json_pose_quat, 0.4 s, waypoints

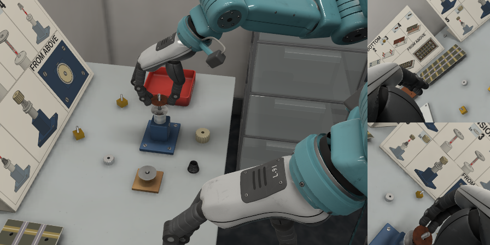R 509 -258 108, 1 0 -100, 100 -9 1, 28, tips 15 25 124, 24 68 125, 7 69 125. L 387 135 228, 0 0 -100, -100 0 0, 96, tips 15 12 123, 21 -106 124, 4 -106 125. Base. Camera 427 378 614, 4 -75 -66, -100 -7 1
{"right": {"position": [0.509, -0.258, 0.108], "rotation": [0.003, 0.737, 0.676, 0.002], "gripper": 0.028, "thumb": [0.015, 0.025, 0.124], "index": [0.024, 0.068, 0.125], "middle": [0.007, 0.069, 0.125]}, "left": {"position": [0.387, 0.135, 0.228], "rotation": [0.000, -0.707, 0.707, 0.000], "gripper": 0.096, "thumb": [0.015, 0.012, 0.123], "index": [0.021, -0.106, 0.124], "middle": [0.004, -0.106, 0.125]}, "base": [0.000, 0.000, 0.000]}

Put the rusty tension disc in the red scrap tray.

{"right": {"position": [0.510, -0.275, 0.152], "rotation": [0.002, 0.737, 0.676, 0.001], "gripper": 0.014, "thumb": [0.016, 0.030, 0.123], "index": [0.024, 0.066, 0.125], "middle": [0.007, 0.066, 0.125]}}
